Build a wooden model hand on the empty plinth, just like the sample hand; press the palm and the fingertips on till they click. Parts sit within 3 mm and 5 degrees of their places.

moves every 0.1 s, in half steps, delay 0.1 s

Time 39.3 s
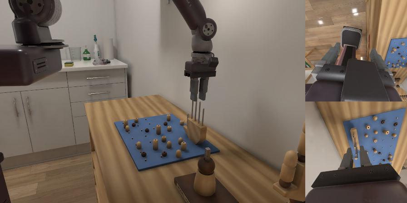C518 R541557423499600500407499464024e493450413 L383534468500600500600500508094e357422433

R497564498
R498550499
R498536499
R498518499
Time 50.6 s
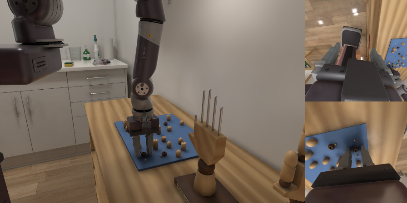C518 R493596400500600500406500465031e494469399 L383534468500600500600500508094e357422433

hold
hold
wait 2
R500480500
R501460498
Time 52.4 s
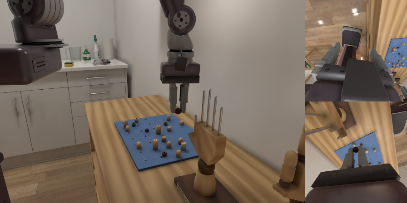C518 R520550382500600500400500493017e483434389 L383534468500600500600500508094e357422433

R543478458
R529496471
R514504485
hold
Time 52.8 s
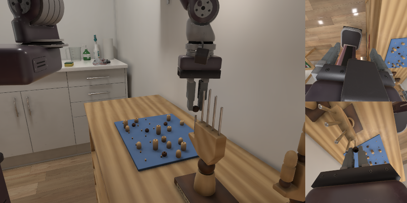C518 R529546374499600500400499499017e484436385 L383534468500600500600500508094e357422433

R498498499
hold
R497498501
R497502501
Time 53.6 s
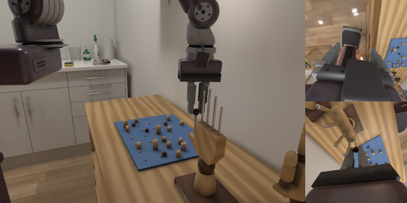C518 R529548374500600500400500499017e485437384 L383534468500600500600500508094e357422433

R497502501
hold
R497500501
R498500499
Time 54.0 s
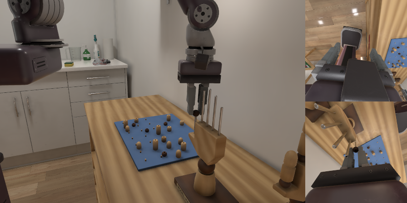C518 R529549374500600500400500499017e486437384 L383534468500600500600500508094e357422433

R498500499
R498500499
R497500501
R497500501
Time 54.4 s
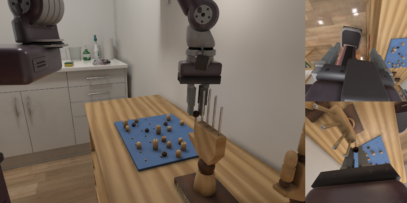C518 R529549374500600500400500499017e486438384 L383534468500600500600500508094e357422433

R497500501
R497500501
R497502501
R497502501
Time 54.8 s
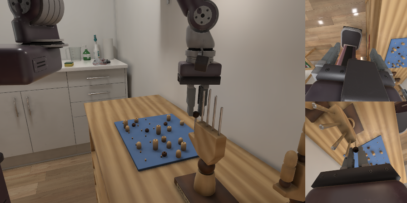C518 R529550374500600500400500499017e486438384 L383534468500600500600500508094e357422433

R497504501
hold
R497500501500502500500
hold
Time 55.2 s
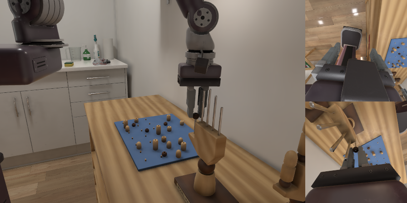C518 R529550374500600500400500499017e486439384 L383534468500600500600500508094e357422433

hold
R497514501
R498530499
R498542499
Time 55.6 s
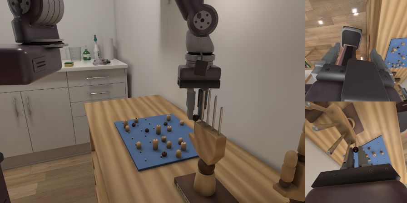C518 R529553374500600500400500500017e487440384 L383534468500600500600500508094e357422433

R497544501
R497532501
R498518499498500499515
R498506499498500499509
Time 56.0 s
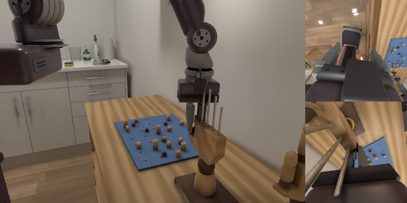C518 R529561374499600500400499500017e490446383 L383534468500600500600500508094e357422433

hold
hold
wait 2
R497476501
R497452501
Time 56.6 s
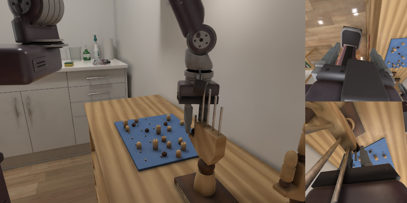C518 R529562374500600499400500500026e490447383 L383534468500600500600500508094e357422433

R497438501
R497438505
R495468527
R492502556
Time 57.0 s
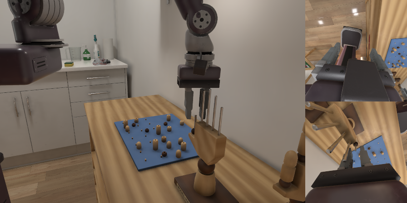C518 R529550374500600499400500500026e486438384 L383534468500600500600500508094e357422433

R490524580502498501500
R485532596500498500504
R482536601
R482536601
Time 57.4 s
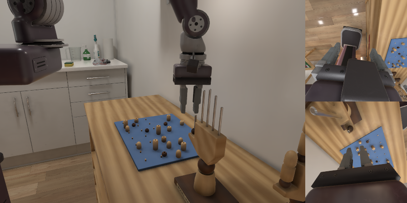C518 R527554390500600499400500499027e487439394 L383534468500600500600500508094e357422433

R483536599503498499500
R481538598
R482540601
R484540602
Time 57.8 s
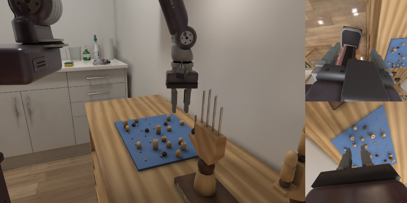C518 R523562412500600499400500498030e490444408 L383534468500600500600500508094e357422433

R483540599500498500505
R483540599
R483542599503498499500
R482542596503498499497
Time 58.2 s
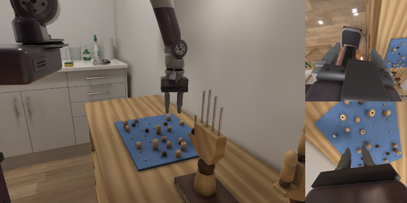C518 R520572435500600498400500497035e490452424 L383534468500600500600500508094e357422433

R483542595
R485540589
R487536569
R491528546
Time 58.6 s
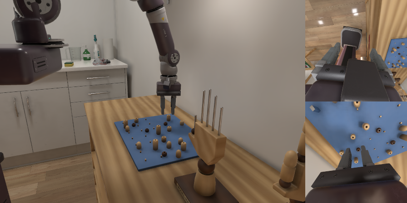C518 R517581455500600499400500496032e487463438 L383534468500600500600500508094e357422433

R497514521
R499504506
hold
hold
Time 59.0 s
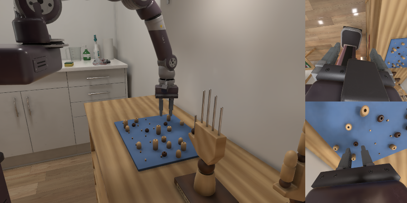C518 R516585462500600499400500496032e486468442 L383534468500600500600500508094e357422433

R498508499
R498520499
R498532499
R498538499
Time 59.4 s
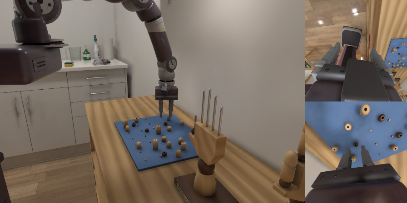C518 R516588462500600500400500496032e486470442 L383534468500600500600500508094e357422433

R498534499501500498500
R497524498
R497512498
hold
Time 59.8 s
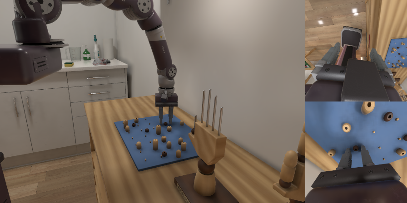C518 R516595462500600500400500496032e487477443 L383534468500600500600500508094e357422433

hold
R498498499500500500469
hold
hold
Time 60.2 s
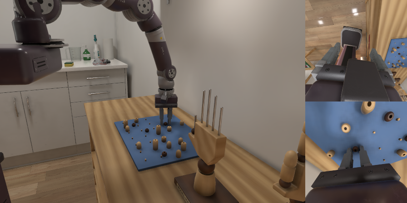C518 R516596462500600500400500496017e487478443 L383534468500600500600500508094e357422433

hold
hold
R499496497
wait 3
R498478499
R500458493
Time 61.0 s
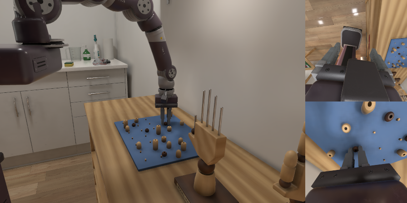C518 R516595462500600500400500496017e487478443 L383534468500600500600500508094e357422433

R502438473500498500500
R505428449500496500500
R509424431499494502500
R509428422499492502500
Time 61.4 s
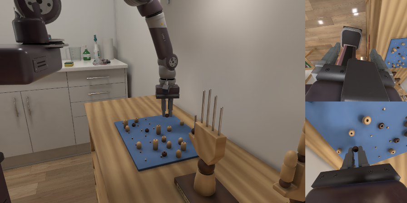C518 R517582455501600501400501494017e487465439 L383534468500600499600500508094e357422433

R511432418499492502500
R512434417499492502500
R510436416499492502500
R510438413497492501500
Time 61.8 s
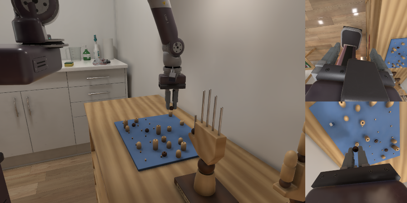C518 R520567438500600501401501488017e488451426 L383534468500600499600500508094e357422433

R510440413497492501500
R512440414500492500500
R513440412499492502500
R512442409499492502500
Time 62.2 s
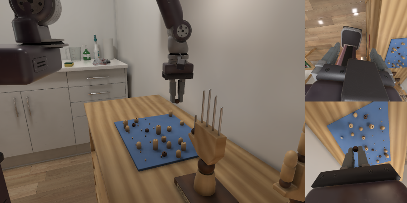C518 R523554419501600501402501482017e486440413 L383534468500600499600500508094e357422433

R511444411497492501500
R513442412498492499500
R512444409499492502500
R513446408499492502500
